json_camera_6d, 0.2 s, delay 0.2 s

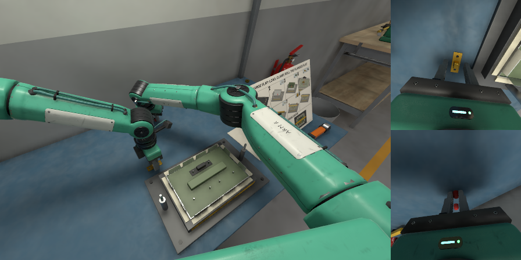R -204 -58 789, 2 42 91, -100 -6 5, 14. L -161 126 602, 0 71 71, 58 58 -57, 40. Base. Head -10 45. Camera 1399, 0 -70 -71
{"right": {"position": [-0.204, -0.058, 0.789], "rotation": [-0.074, 0.907, -0.414, -0.997, -0.058, 0.050], "gripper": 0.014}, "left": {"position": [-0.161, 0.126, 0.602], "rotation": [0.814, -0.409, 0.413, 0.581, 0.577, -0.574], "gripper": 0.040}, "base": [0.000, 0.000, 0.000], "head": [-0.176, 0.786]}

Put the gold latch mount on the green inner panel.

{"right": {"position": [-0.204, -0.058, 0.788], "rotation": [-0.074, 0.908, -0.413, -0.997, -0.058, 0.050], "gripper": 0.000}, "left": {"position": [-0.160, 0.130, 0.606], "rotation": [0.814, -0.413, 0.409, 0.581, 0.581, -0.570], "gripper": 0.040}, "base": [0.000, 0.000, 0.000], "head": [-0.175, 0.786]}
